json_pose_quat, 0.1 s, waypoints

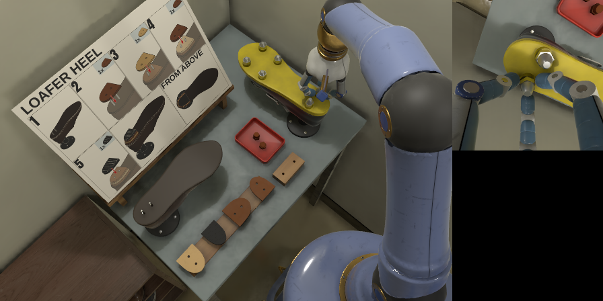R 428 -273 157, 0 0 -100, 100 -3 0, 23, tips 0 -20 147, 16 10 146, -17 10 146. Base. Camera 206 227 1008, 30 -26 -92, -74 -68 -5
{"arm": {"position": [0.428, -0.273, 0.157], "rotation": [0.002, -0.718, -0.696, -0.001], "gripper": 0.023, "thumb": [0.000, -0.020, 0.147], "index": [0.016, 0.010, 0.146], "middle": [-0.017, 0.010, 0.146]}, "base": [0.000, 0.000, 0.000]}

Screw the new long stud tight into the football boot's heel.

{"arm": {"position": [0.428, -0.273, 0.154], "rotation": [0.002, -0.706, -0.708, -0.001], "gripper": 0.021, "thumb": [0.000, -0.017, 0.147], "index": [0.014, 0.008, 0.147], "middle": [-0.015, 0.009, 0.146]}}
